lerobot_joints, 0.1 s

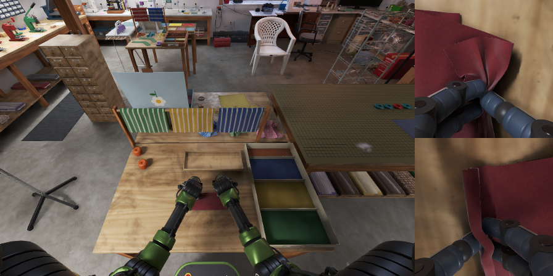R joints -22 1 86 -19 -51 -150, 510 -73 29, 0 0 -100, -100 0 0, 0, tips 0 -6 146, 12 5 147, -12 5 147. L joints -24 0 88 -19 -52 -149, 496 66 28, 0 0 -100, 100 0 0, 0, tips 0 5 146, 12 -6 147, -12 -8 147. Torso joints 736. Base. Head 0 48. Camera 112 0 941, 67 0 -74, 0 -100 0
{"right_j1.pos": -22.5, "right_j2.pos": 1.2, "right_j3.pos": 86.4, "right_j4.pos": -18.6, "right_j5.pos": -51.2, "right_j6.pos": -150.5, "right_grip.pos": 0, "right_thumb_x.pos": 0.0, "right_thumb_y.pos": -6.4, "right_thumb_z.pos": 145.9, "right_index_x.pos": 11.5, "right_index_y.pos": 5.3, "right_index_z.pos": 147.4, "right_middle_x.pos": -11.5, "right_middle_y.pos": 5.3, "right_middle_z.pos": 147.1, "left_j1.pos": -24.0, "left_j2.pos": -0.3, "left_j3.pos": 88.0, "left_j4.pos": -19.1, "left_j5.pos": -51.6, "left_j6.pos": -149.1, "left_grip.pos": 0, "left_thumb_x.pos": 0.0, "left_thumb_y.pos": 5.3, "left_thumb_z.pos": 146.1, "left_index_x.pos": 11.5, "left_index_y.pos": -6.4, "left_index_z.pos": 146.9, "left_middle_x.pos": -11.5, "left_middle_y.pos": -7.8, "left_middle_z.pos": 147.3, "t1.pos": 736.3, "forward.pos": 0.0, "left.pos": 0.0, "turn_left.pos": 0.0, "pan.pos": -0.1, "tilt.pos": 47.9}

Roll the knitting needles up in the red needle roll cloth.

{"right_j1.pos": -22.5, "right_j2.pos": 1.2, "right_j3.pos": 86.4, "right_j4.pos": -18.6, "right_j5.pos": -51.1, "right_j6.pos": -150.4, "right_grip.pos": 0, "right_thumb_x.pos": 0.0, "right_thumb_y.pos": 2.4, "right_thumb_z.pos": 142.2, "right_index_x.pos": 11.5, "right_index_y.pos": -2.8, "right_index_z.pos": 143.6, "right_middle_x.pos": -11.5, "right_middle_y.pos": -1.2, "right_middle_z.pos": 144.4, "left_j1.pos": -24.0, "left_j2.pos": -0.3, "left_j3.pos": 87.9, "left_j4.pos": -19.1, "left_j5.pos": -51.5, "left_j6.pos": -149.1, "left_grip.pos": 0, "left_thumb_x.pos": 0.0, "left_thumb_y.pos": -4.8, "left_thumb_z.pos": 141.6, "left_index_x.pos": 11.5, "left_index_y.pos": 0.8, "left_index_z.pos": 143.6, "left_middle_x.pos": -11.5, "left_middle_y.pos": 0.3, "left_middle_z.pos": 144.2, "t1.pos": 736.3, "forward.pos": 0.1, "left.pos": 0.0, "turn_left.pos": 0.0, "pan.pos": -0.3, "tilt.pos": 48.0}
